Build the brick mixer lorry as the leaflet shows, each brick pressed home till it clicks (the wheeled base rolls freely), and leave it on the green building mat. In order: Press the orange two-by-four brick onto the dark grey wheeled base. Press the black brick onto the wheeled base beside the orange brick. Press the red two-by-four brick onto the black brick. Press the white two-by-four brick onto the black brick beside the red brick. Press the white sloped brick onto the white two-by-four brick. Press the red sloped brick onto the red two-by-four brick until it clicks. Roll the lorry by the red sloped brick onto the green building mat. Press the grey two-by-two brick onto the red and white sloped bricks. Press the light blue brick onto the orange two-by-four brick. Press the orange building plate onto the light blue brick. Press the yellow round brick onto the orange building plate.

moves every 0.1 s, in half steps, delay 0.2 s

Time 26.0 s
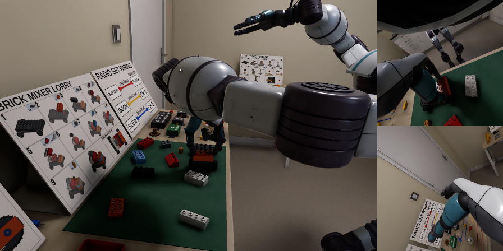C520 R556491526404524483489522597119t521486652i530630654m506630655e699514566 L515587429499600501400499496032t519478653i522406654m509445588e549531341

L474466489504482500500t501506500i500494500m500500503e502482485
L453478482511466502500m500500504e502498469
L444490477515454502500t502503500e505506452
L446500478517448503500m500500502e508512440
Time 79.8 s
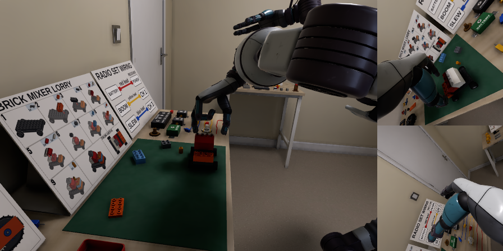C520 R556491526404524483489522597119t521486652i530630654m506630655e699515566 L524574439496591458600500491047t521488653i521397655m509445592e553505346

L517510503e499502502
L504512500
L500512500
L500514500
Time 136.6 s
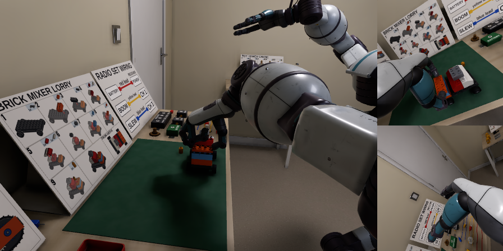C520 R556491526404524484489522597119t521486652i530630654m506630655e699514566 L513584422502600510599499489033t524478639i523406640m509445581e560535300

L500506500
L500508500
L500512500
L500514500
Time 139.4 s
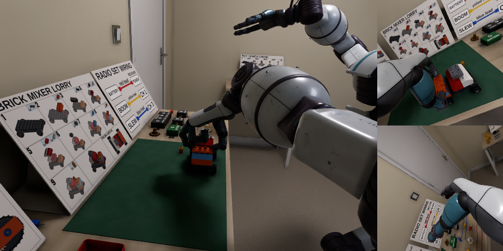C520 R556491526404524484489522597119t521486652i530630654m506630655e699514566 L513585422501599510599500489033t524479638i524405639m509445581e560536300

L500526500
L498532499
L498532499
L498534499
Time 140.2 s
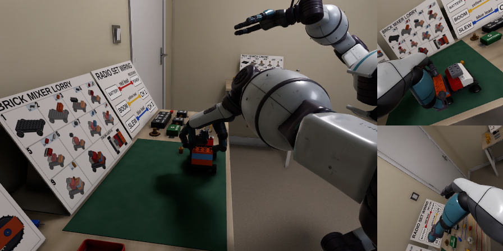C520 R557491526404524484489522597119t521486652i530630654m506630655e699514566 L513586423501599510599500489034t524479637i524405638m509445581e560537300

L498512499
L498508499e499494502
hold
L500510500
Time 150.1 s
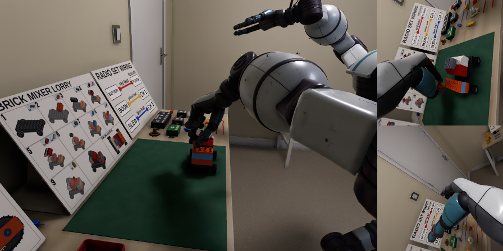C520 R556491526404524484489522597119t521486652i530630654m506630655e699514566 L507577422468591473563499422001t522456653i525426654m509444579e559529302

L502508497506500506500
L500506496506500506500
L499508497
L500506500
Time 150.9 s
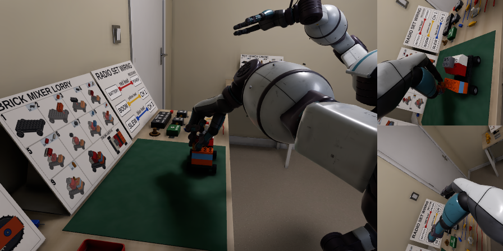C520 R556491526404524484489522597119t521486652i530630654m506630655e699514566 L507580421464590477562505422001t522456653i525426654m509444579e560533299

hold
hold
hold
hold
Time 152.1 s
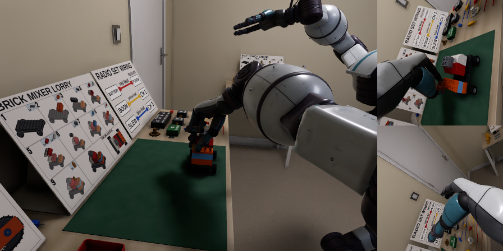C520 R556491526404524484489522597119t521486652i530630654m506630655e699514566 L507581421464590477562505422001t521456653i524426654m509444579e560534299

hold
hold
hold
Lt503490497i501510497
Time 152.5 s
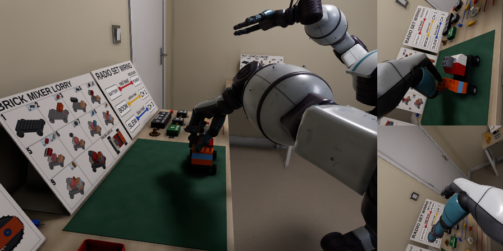C520 R556491526404524484489522597119t521486652i530630654m506630655e699514566 L507581421464590477562505422001t521456653i525426654m509444579e560534299

Lt501497499i500504499
Lt500501500i500499500
hold
L500502500i500499500
L500500500t500501500i500499500
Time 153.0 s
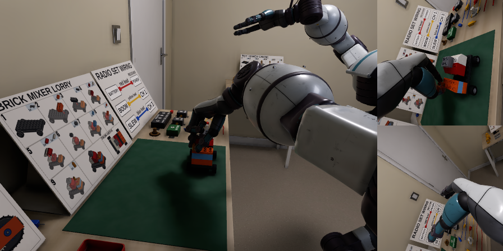C520 R556491526404524484489522597119t521486652i530630654m506630655e699514566 L507581421464590477562505422003t521458653i524424655m509444579e560534299

Lt500503500i500497500
Lt500509500i499493500m500501503
Lt500511500i498490500m500500507
Lt500512500i498489500m500500507
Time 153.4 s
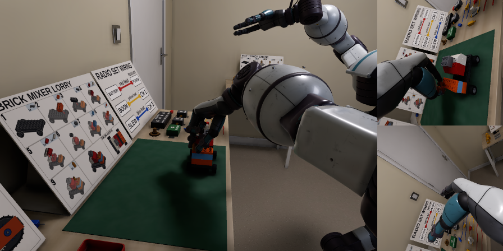C520 R556491526404524484489522597119t521486652i530630654m506630655e699514566 L507581421464590477562505422006t521460653i524422655m509444579e560534299

Lt500512500i498489500m500500507
Lt500512500i499489500m500500503
Lt500510500i499491500m500501505
Li500495500m500501504
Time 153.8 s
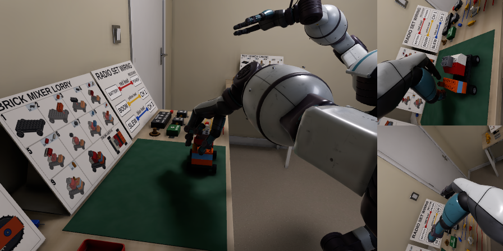C520 R556491526404524484489522597119t521486652i530630654m506630655e699514566 L507581421464590477562505422031t521477653i521406655m509445588e560534299

hold
hold
hold
hold
hold
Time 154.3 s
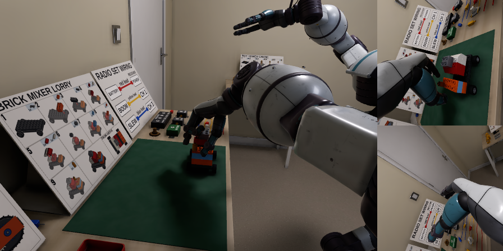C520 R556491526404524484489522597119t521486652i530630654m506630655e699514566 L507581421464590477562505422039t521483653i521401655m509446592e560534299

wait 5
L500498500
L500494500
L500488500
L500478500e500480500
L500464500
L503440499
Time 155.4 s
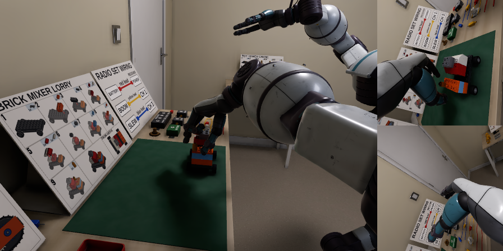C520 R556491526404524484489522597119t521486652i530630654m506630655e699514566 L507578421464590477562505422039t521483653i521401655m509446592e560532299

L507418495
L521402484e512444488
L535398472e520436477
L552410454e531442458
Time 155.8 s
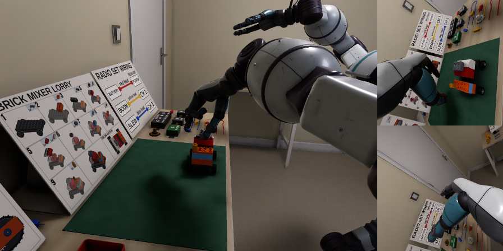C520 R556491526404524483489522597119t521486652i530630654m506630655e699514566 L509562420464590477562505422039t521483653i521401655m509446592e561523298

L567430442
L572458436
L570480439
L557508450
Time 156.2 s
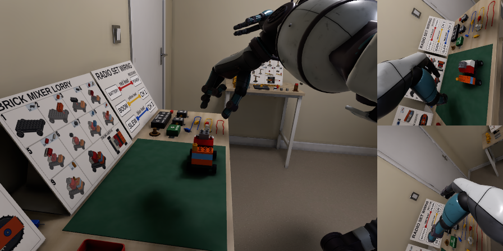C520 R556491526404524483489522597119t521486652i530630654m506630655e699514566 L525545406463590478562506422039t521483653i521401655m509446592e569514286

L540524463
L520532482
L506530494e504508493
L500520500
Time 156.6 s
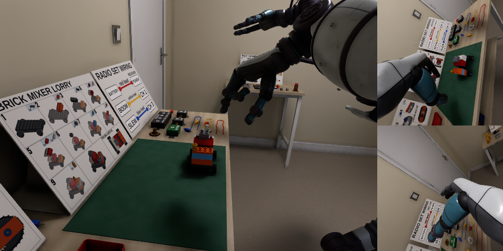C520 R556491526404524483489522597119t521486652i530630654m506630655e699514566 L532550400464590477562505422039t521483653i521401655m509446592e574517278

hold
L500504500
hold
hold
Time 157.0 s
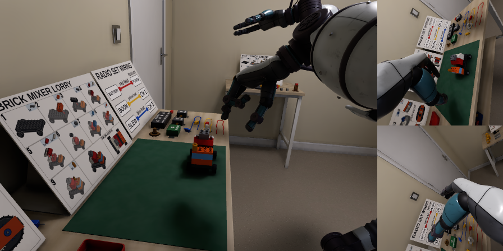C520 R556491526404524483489522597119t521486652i530630654m506630655e699514566 L532552400464590477562505422039t521483653i521401655m509446592e574517278

hold
hold
hold
hold
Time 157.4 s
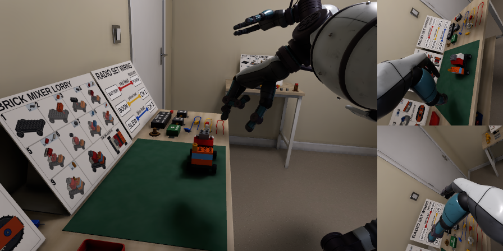C520 R556491526404524484489522597119t521486652i530630654m506630655e699514566 L532552400464590477562505422039t521483653i521401655m509446592e574517278

hold
hold
hold
hold
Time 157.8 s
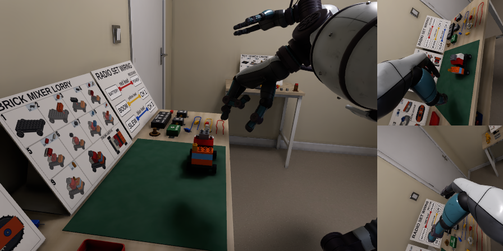C520 R556491526404524484489522597119t521486652i530630654m506630655e699514566 L532552400464590477562505422039t521483653i521401655m509446592e574517278

done
